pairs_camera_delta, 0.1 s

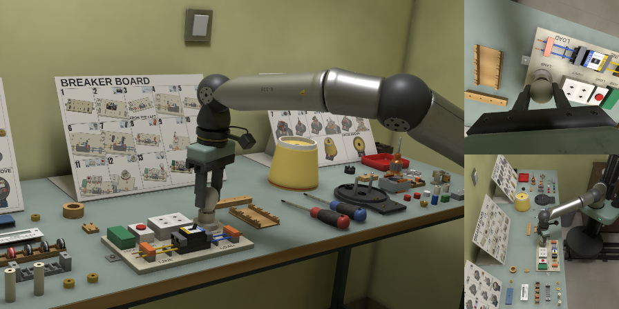R -51 92 1245, -9 96 27, -54 18 -82, 43. Camera 500, 9 -96 -27

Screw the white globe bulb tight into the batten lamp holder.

position x=+0 y=+0 z=+0 rotation rx=-0.6 ry=+7.1 rz=+2.0 grip=-4
